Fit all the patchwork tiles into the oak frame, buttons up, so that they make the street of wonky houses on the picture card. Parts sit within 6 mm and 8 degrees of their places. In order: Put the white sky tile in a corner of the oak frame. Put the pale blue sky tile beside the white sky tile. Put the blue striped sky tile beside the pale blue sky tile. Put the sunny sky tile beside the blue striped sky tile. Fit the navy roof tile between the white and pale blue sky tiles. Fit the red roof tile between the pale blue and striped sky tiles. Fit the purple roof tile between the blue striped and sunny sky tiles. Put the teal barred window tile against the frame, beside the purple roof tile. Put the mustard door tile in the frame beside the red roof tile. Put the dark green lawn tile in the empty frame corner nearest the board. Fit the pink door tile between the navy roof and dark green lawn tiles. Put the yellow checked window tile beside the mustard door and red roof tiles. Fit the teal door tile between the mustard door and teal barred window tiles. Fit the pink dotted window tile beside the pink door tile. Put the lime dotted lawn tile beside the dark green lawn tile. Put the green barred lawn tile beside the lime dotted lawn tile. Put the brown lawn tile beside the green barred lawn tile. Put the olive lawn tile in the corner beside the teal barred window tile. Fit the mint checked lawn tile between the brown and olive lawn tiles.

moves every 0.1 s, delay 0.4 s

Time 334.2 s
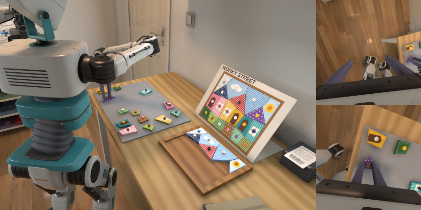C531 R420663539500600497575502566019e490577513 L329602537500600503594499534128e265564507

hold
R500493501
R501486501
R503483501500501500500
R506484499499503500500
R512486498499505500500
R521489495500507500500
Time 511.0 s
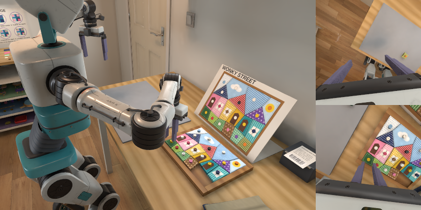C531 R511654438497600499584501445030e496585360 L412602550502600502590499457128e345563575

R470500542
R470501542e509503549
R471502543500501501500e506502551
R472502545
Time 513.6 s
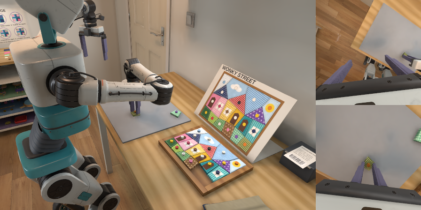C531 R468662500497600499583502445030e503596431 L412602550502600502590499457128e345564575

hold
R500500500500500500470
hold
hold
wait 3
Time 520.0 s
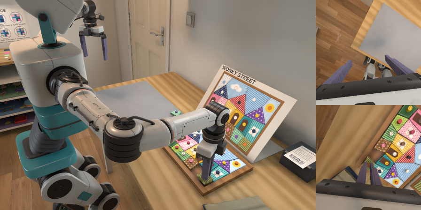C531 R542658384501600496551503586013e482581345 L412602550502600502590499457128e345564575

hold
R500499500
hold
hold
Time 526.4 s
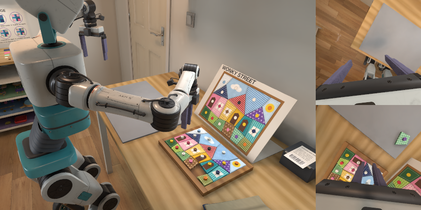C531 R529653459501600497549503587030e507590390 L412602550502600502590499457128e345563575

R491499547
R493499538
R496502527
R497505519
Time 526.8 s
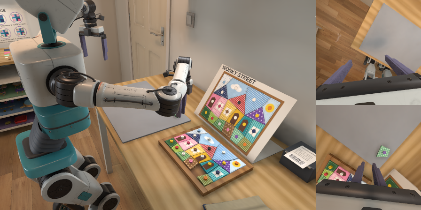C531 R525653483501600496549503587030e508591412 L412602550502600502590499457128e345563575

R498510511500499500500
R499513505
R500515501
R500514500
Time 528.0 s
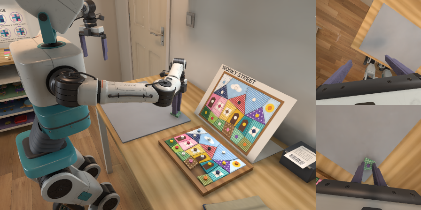C531 R522663497501600496548503588030e505595426 L412602550502600502590499457128e345564575

hold
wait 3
R500500499500500500500
hold
hold
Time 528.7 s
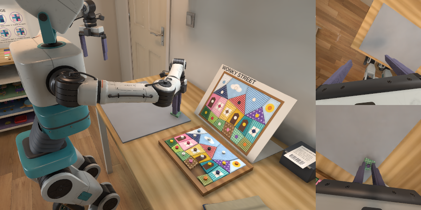C531 R522663497501600497548503588013e505595426 L412602550502600502590499457128e345564575

hold
R500492501
R500484501500501500500
R500480500500504500500
R501482499500508500500
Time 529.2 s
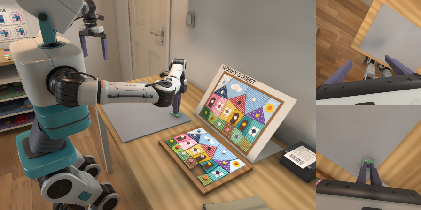C531 R522663497501600497548502588013e505595426 L412602550502600502590499457128e345564575

R502486496500513500500
R502489492500517500500
R501493488500519500500
R501497484500520500500
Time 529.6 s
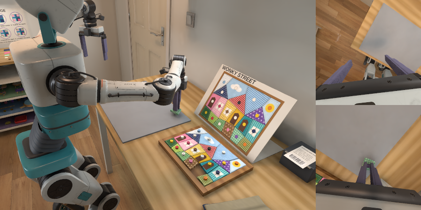C531 R522657497501600497550502586013e505592426 L412602550502600502590499457128e345564575

R502499481500519500500
R504499479500519500500
R503500479500519501500
R502500479500519501500
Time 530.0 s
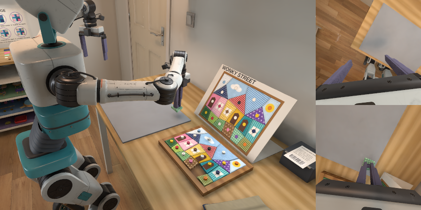C531 R523652494501600497570502572013e506591423 L412602550502600502590499457128e345564575

R502500478499519500500
R502499478499519500500
R503500478500519500500
R504501478500519500500
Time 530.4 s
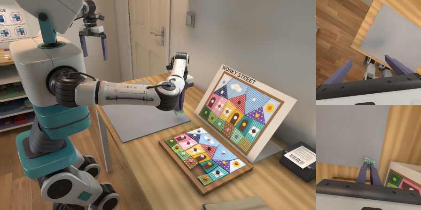C531 R524652486499600497588502548013e508591414 L412602550502600502590499457128e345564575

R503501478500519501500
R503501479499519501500
R503501479499519500500
R503501480500519500500
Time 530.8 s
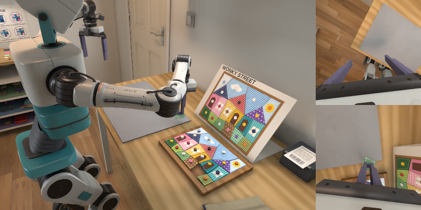C531 R525651478499600497598502521013e509592404 L412602550502600502590499457128e345564575

R503501479500519500500
R503501479500519500500
R503500479500519500500
R503500479499518500500
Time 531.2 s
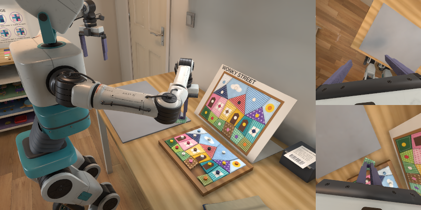C531 R527652468498600497599502488013e508593394 L412602550502600502590499457128e345564575

R503500478499518500500
R503499478500519500500
R502499478500519500500
R502499479500519500500
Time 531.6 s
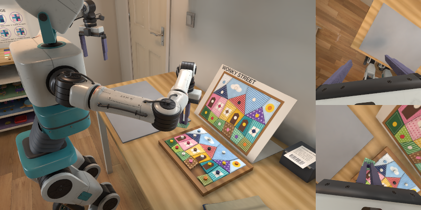C531 R530652459497600499591502459013e506593385 L412602550502600502590499457128e345564575

R503499479500519500500
R504500479500519500500
R504501480500519500500
R503500480500519500500
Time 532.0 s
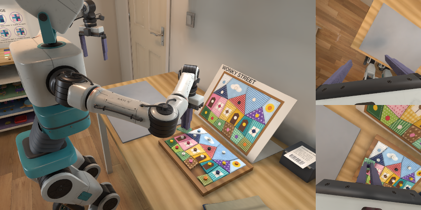C531 R531652450497600499576502435013e504592377 L412602550502600502590499457128e345564575

R503500479499519500500
R503500479499519500500
R502500478500519500500
R502500478500519500500
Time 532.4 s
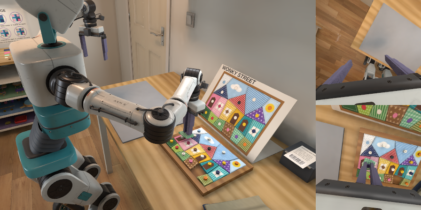C531 R534652442497600500557502418013e502591371 L412602550502600502590499457128e345564575

R502500478500519500500
R503500479500519500500
R503499480500519500500
R503499481500519500500
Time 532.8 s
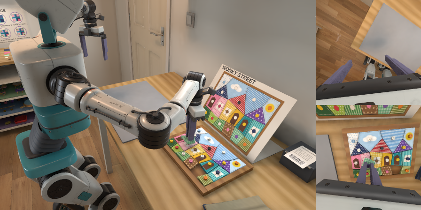C531 R536652431497600501527502404013e497589363 L412602550502600502590499457128e345564575

R504500480500519500500
R504501479500519500500
R503500479500519500500
R502499479500518500500
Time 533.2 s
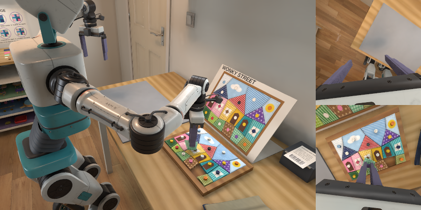C531 R538652423498600502501502400013e494588358 L412602550502600502590499457128e345564575

R502500479499518500500
R502502479499519500500
R503503479500519500500
R502503480500518500500
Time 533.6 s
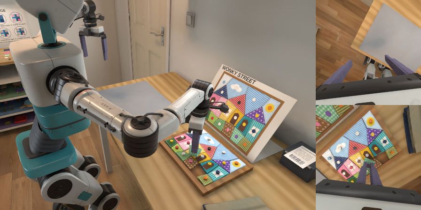C531 R540652412498600503469502405013e489585352 L412602550502600502590499457128e345564575

R501503488500511500500
hold
R500500500
hold
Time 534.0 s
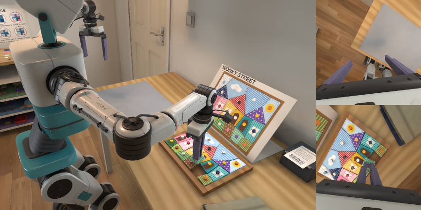C531 R541653402499600503443502418013e485583348 L412602550502600502590499457128e345564575

R500500499500501500500
R501502494500508500500
R501505489500515500500
R501505490500516500500
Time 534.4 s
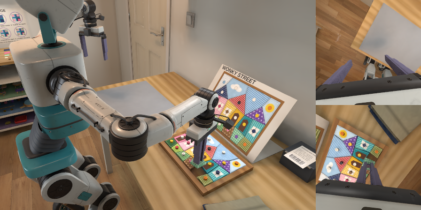C531 R542653400499600503438502422013e485582347 L412602550502600502590499457128e345564575

R501504493500512500500
R500504496500507500500
R500504498
R500504500
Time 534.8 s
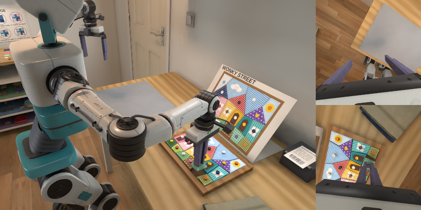C531 R542654396500600503427502432013e484582346 L412602550502600502590499457128e345564575

R501503500
R500503501
R500503501
hold
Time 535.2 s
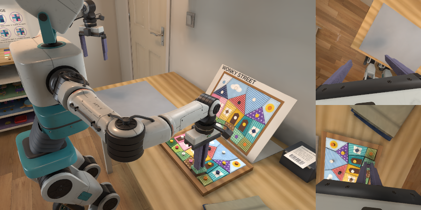C531 R542656395500600503421502439013e483581346 L412602550502600502590499457128e345564575

R500501500
hold
hold
hold
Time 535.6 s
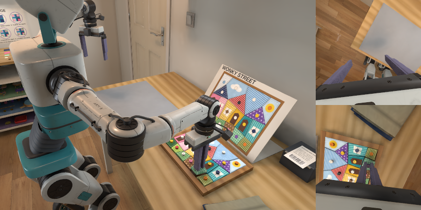C531 R542657395500600503421502439013e483582346 L412602550502600502590499457128e345564575

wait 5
R500502499
R500503499
R500502500
R500501501
hold
hold
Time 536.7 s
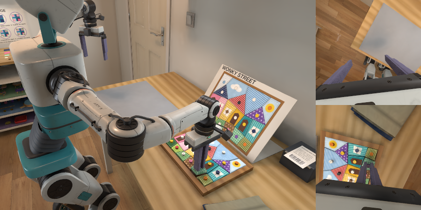C531 R542658395500600503421502439013e483582346 L412602550502600502590499457128e345564575

hold
hold
hold
hold
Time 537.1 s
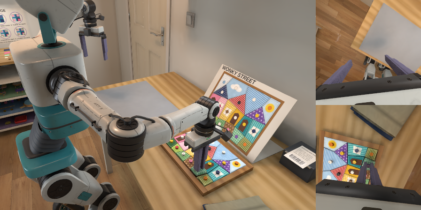C531 R542659395500600503421502439013e483582346 L412602550502600502590499457128e345564575

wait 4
R500501501
hold
R500501500
R500501500
R500501500
R500501500
R500501500
R500501500
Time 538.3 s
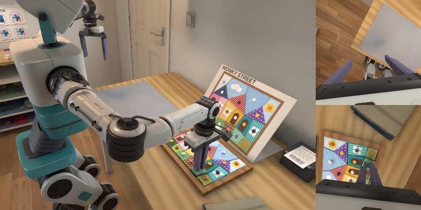C531 R542659395500600503421502439013e484582346 L412602550502600502590499457128e345564575

R500501500
R500502500
hold
R499501500
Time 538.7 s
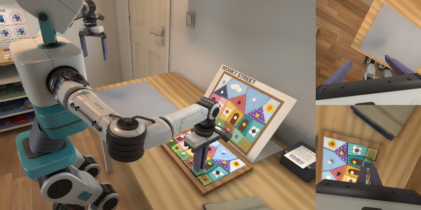C531 R542659395500600503421502439013e484582346 L412602550502600502590499457128e345564575

R500501500
R501502500
hold
hold
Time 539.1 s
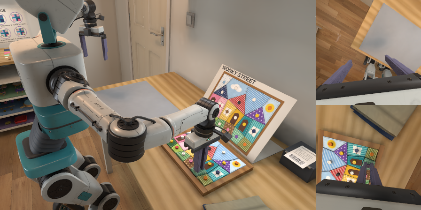C531 R542660395500600503421502439013e484582346 L412602550502600502590499457128e345564575

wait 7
R500501499
R500502499
hold
R499501500
R499502501
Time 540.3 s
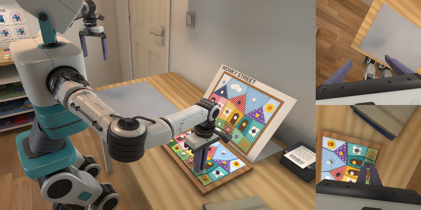C531 R542661395500600503421502439013e484582346 L412602550502600502590499457128e345564575

hold
hold
hold
hold
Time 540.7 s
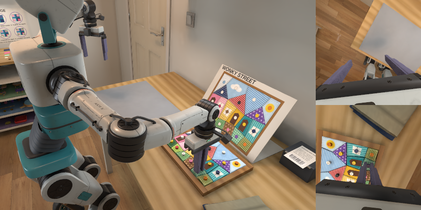C531 R542661395500600503421502439013e484582346 L412602550502600502590499457128e345564575

hold
hold
hold
hold
R500500500500500500517
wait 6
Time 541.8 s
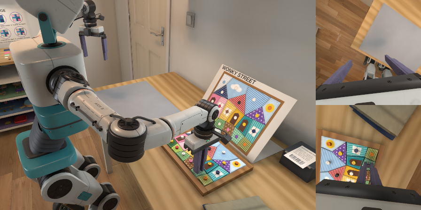C531 R542662395500600503421502439028e484582346 L412602550502600502590499457128e345564575

hold
R500498500
R500495500
R501493500
R501492499
R501489499
R500485499
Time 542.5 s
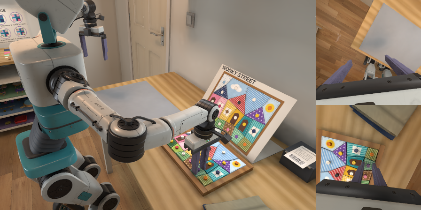C531 R542661395500600503421502439030e484582346 L412602550502600502590499457128e345564575

R499480499
R497476500500500500528
R493473502
R487471503500500500540
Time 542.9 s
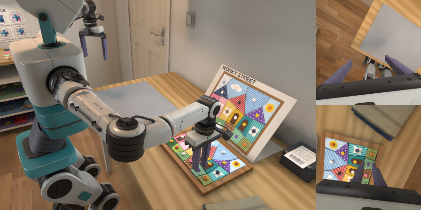C531 R543657395500600503421502439030e483582346 L412602550502600502590499457128e345564575

R482470504500500500540
R478470505500500501540
R474470506500500501540
R471471507500500501531e493499495
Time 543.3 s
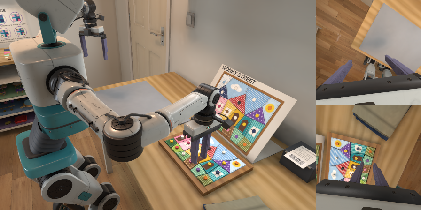C531 R540646395500600503421502439047e482580345 L412602550502600502590499457128e345564575

R468474506e492499494
R466477506e491498493
R468481507e493498495
R472485507
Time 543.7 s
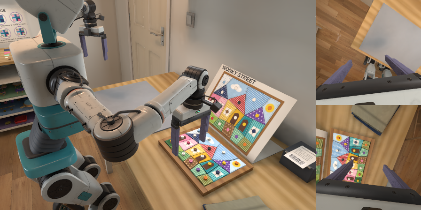C531 R528631398501600503421502439128e478578341 L412602550502600502590499457128e345564575

R479489506
R484492505
R489494504
R493496503
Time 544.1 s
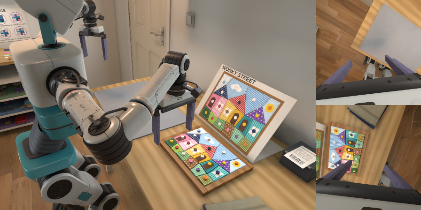C531 R514622401501600503421502439128e474577339 L412602550502600502590499457128e345564575

hold
hold
hold
hold
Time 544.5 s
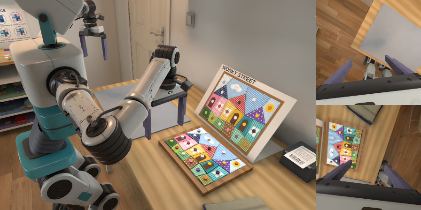C531 R509619402500600503421502439128e474577339 L412602550502600502590499457128e345564575

hold
hold
hold
hold
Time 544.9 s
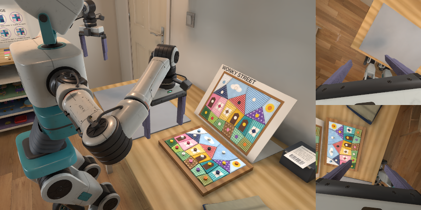C531 R509619402500600503421502439128e475577339 L412602550502600502590499457128e345564575

hold
hold
hold
hold
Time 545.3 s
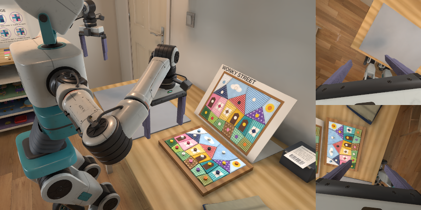C531 R509619402500600503421502439128e475577339 L412602550502600502590499457128e345564575

done
